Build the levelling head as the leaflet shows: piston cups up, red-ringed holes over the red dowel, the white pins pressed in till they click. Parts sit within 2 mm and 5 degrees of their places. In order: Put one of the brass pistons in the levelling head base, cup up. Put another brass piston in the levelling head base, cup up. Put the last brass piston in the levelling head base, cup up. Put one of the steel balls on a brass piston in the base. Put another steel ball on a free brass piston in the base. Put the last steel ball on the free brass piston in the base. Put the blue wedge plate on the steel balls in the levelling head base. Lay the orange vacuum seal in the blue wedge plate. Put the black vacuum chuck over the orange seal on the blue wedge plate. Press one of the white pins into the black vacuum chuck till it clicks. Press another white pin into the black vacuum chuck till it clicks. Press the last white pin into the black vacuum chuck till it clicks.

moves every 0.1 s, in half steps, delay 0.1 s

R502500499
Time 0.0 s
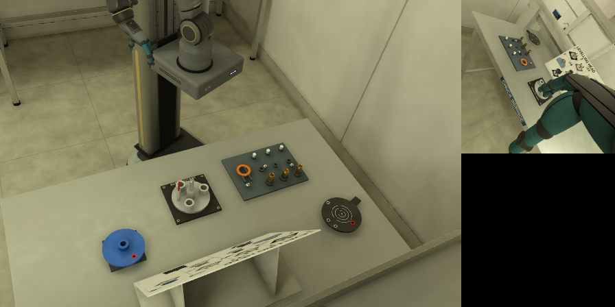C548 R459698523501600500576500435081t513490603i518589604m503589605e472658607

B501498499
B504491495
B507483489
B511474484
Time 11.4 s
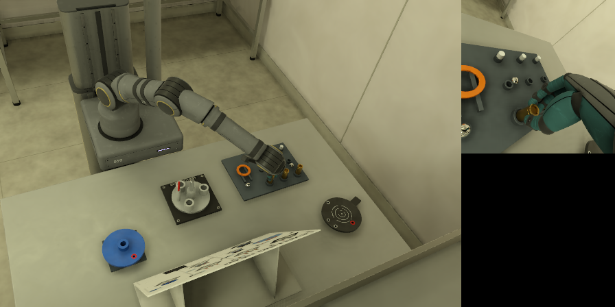C548 R570757459500600500555500583012t512526604i521551605m505550605e490689467

R491466495
R473456488i499496499
R446456476502504499500t501506499
R418466463502508499500m500497499
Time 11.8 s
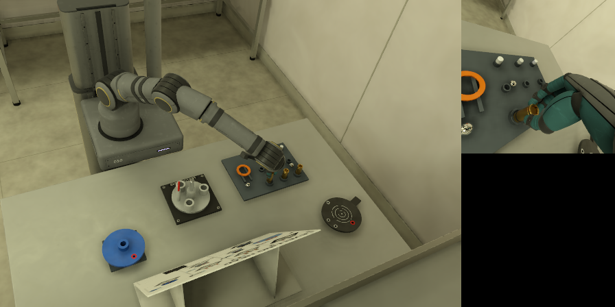C548 R566750457500600500556500583012t513526604i520551606m505550605e486683466

R397478454500514500500t501507498i499495499
R389484450501516502500
R389488450501518502500
R391492449501520502500
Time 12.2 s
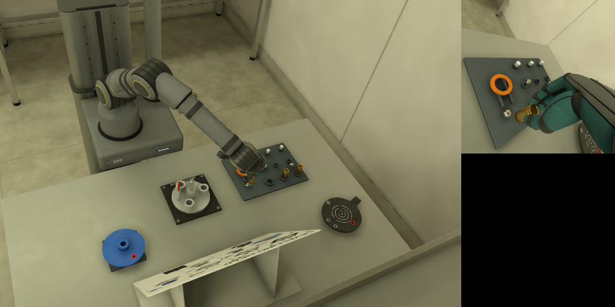C548 R550747450500600500563500578011t513526604i520551606m505549605e475674466

R390494447501520502500
R388494445501522502500
R387494447501520502500
R388494448498520501500
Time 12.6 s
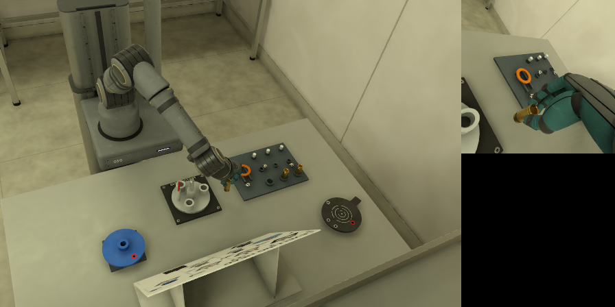C548 R530746440500600501572499569011t513526604i520551606m505549605e463666467

R394492453498516501500
R407492459500514500500
R422496465501510502500
R441500473501506502500
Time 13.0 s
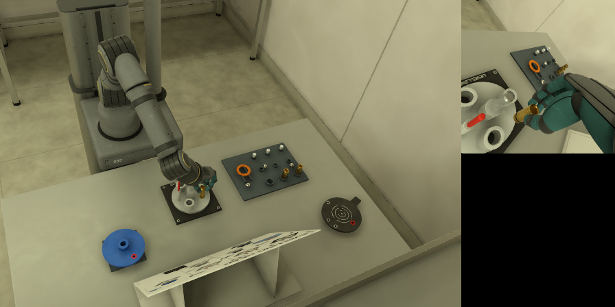C548 R512745432501600500579499561011t513526604i520551606m505549605e454661470

R457506481
R472510487500502500500
R484510492
hold
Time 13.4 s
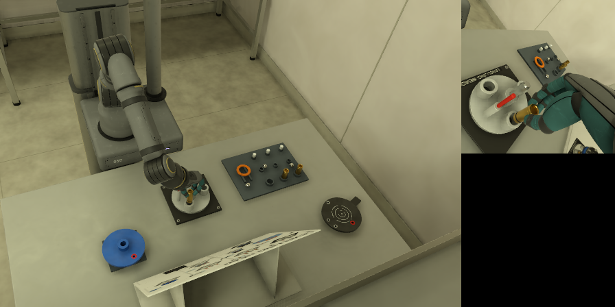C548 R505746429500600500580500560011t513526604i520551606m505549605e452661470

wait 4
R500500500
hold
hold
R500502500504500502500
R502504499508500501500
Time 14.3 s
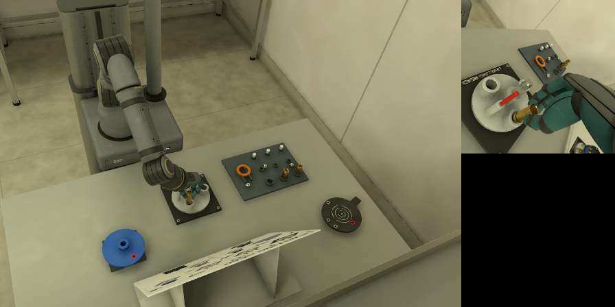C548 R504747429500600500580500560011t513526604i520551606m505549605e452661469

R502506499
R502508499
R500510500
R500512500
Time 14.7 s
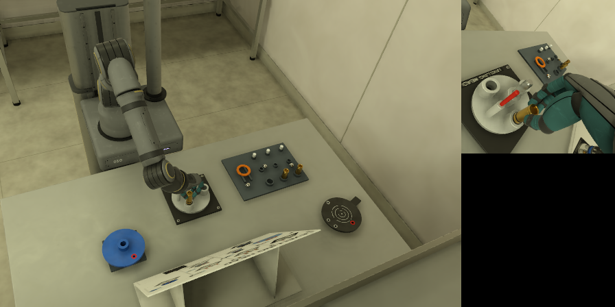C548 R505748429500600504580498559011t513526604i520551606m505549605e452662467

R499516498e509504495
R499520498
R497522500
R498520501
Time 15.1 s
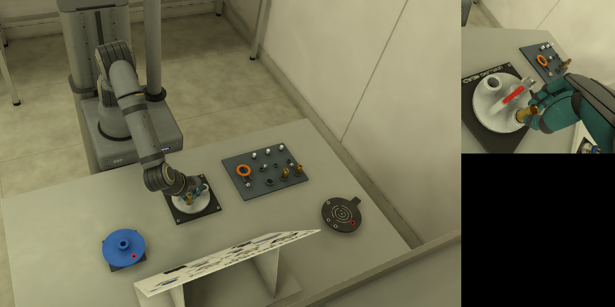C548 R505752429500600504580498560011t513526604i520551606m505549605e453663466

R500514500
R500510500
hold
hold
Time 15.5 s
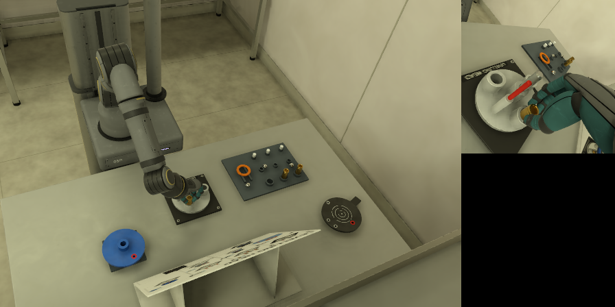C548 R505754429500600504580498560011t513526604i520551606m505549605e454664465

R499498498
hold
hold
Rt501503499i500497499m500499499
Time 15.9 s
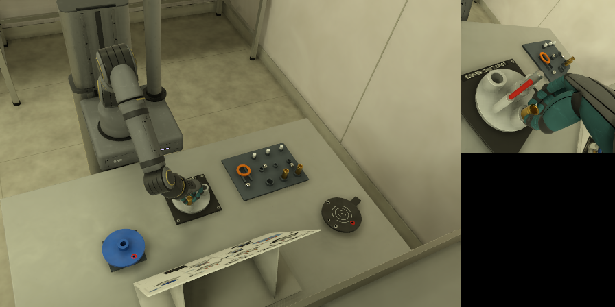C548 R505754429500600504580498560011t513526604i520551606m505549605e454664465

R500500500t500499500i500499500m500499500
Ri500501500m500501500
Rt500499500i500502500m500502500
Rt500498500i500503500m500503500
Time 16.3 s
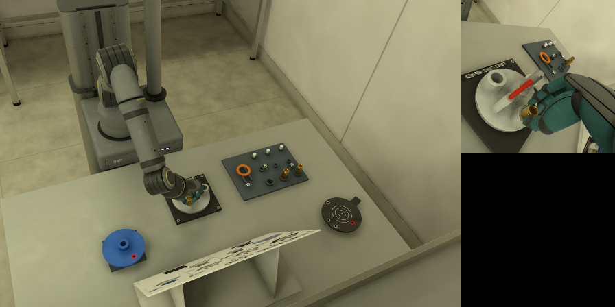C548 R505755429500600504580498560013t513525605i520552606m505550605e454664465

Rt500497500i500503500m500504500
Rt500494500i500507500m500507500
Rt500496500i500505499
Rt500498500
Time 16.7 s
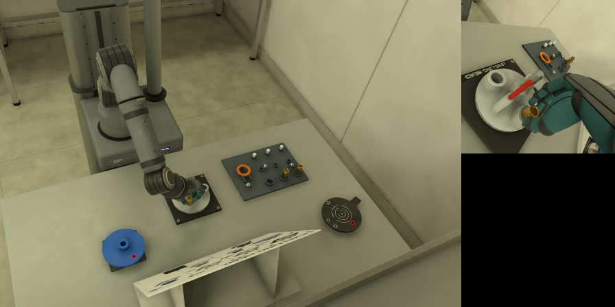C548 R505755429500600504580498560023t513521605i520557606m505555605e454664465

Rm500502500
R500490500
R502478499
R517466505
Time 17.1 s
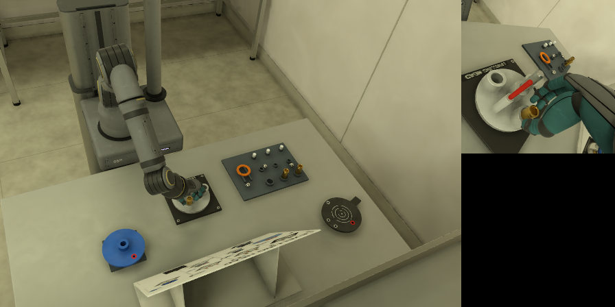C548 R505754429500600504580498560026t513520605i520559605m505558605e453664466

R543462519
R572470533
R595482543
R608494547
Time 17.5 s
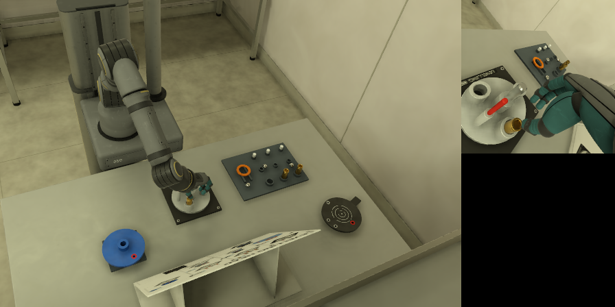C548 R511748432500600504580498560026t513520605i520559605m505558605e455662468

R618500552497500500500
R619502551
R619502551
R615502552
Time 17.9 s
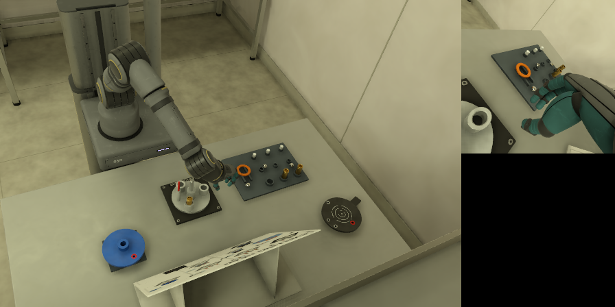C548 R532748441499600503580499560026t513520605i520559605m505559605e462665468

R611500557499500498500
R610500559
R613500559496500498500
R614502558
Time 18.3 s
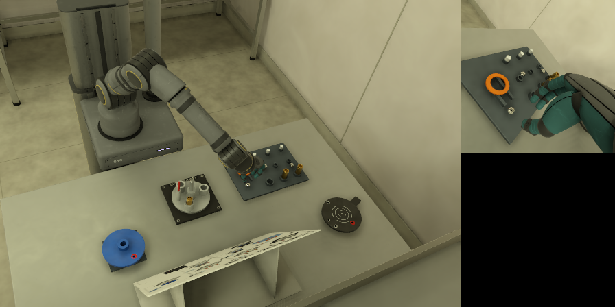C548 R555748452499600502580499560026t513520605i520559605m505559605e475671469

R614502558
R602504552499502498500
R582506542
R558510531
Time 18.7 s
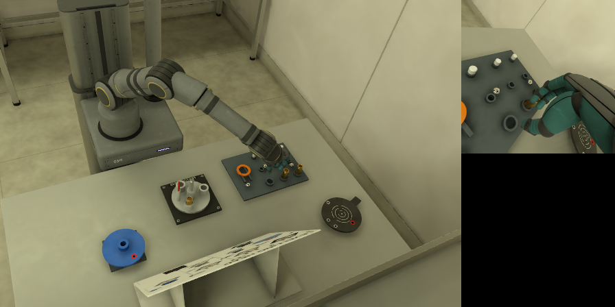C548 R573749461499600501580500560026t513520605i520559605m505559605e485678471

R538514519
R523512510
R510508503
hold
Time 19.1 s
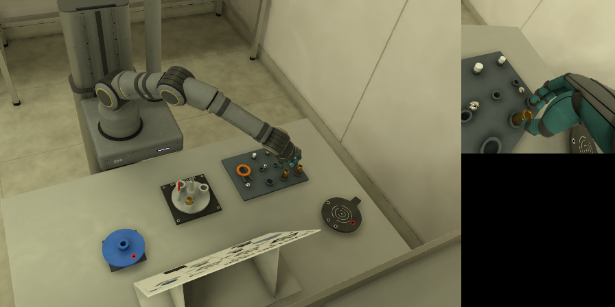C548 R582751466499600501581500559026t513520605i520559605m505559605e491685473

hold
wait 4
R498498497
hold
hold
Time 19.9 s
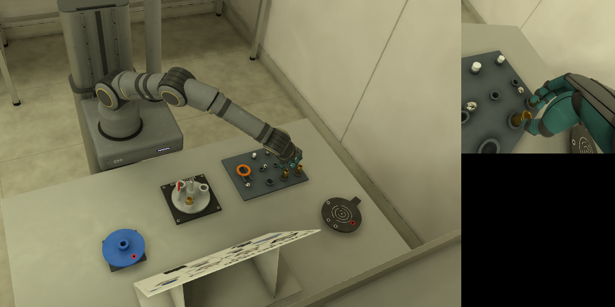C548 R582751466500600501581500559026t513520605i520559605m505559605e491685473

hold
R500508497t500498500i500502500m500502500
R501516494
R501522494
R499520496
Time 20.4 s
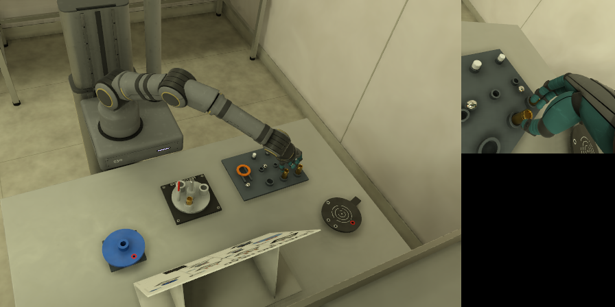C548 R582753466499600501581500559029t512519605i520560605m505560605e492686472

R499518498
R499514498
hold
hold
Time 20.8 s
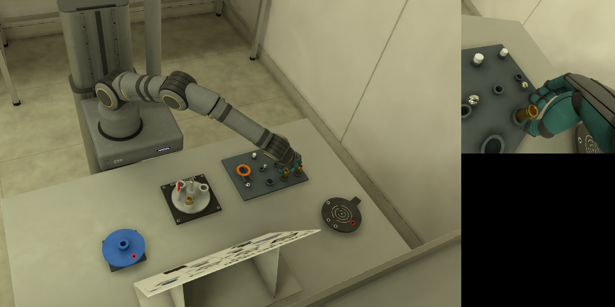C548 R582756465500600501581500559030t512518605i520561605m505560605e492688472

hold
Rt500504500i500498500m500498500
Rt500506500i500496500m500495500
hold
Rt500505500i500496500m500495500
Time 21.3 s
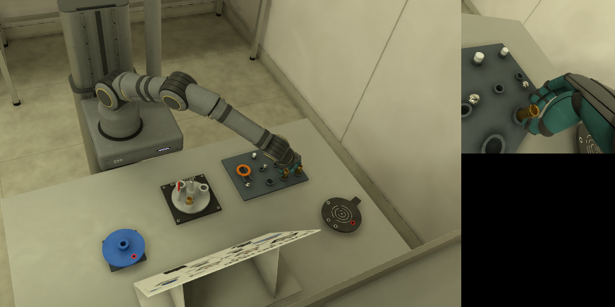C548 R582757465500600501581500559024t512522605i520558605m505558605e492688472

Rt500504500i500496500m500495500
Rt500504500i500496500m500495500
Rt500504500i500496500m500495500
Rt500505500i500496500m500495500
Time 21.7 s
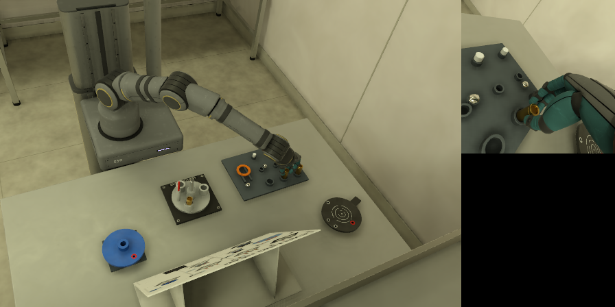C548 R582757465500600501581500559014t513526605i520554605m505552605e492688472

Rt500499500i500495500m500500499
Rt500503499i499500500m500499499
Rt501508497i499499499m500497498
Rm500497499
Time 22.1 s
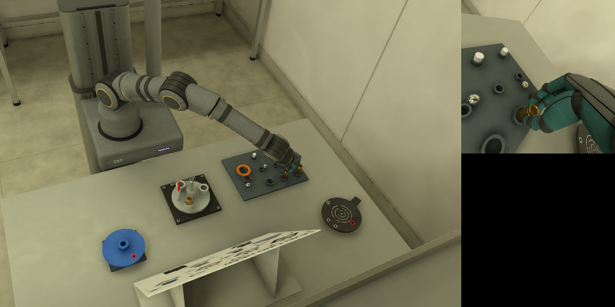C548 R582757465500600501581500559013t513527605i520553605m506551605e492688472

R500496500t501506498
R500486500i500497499
R494472499
R474460493500498500500t500505499
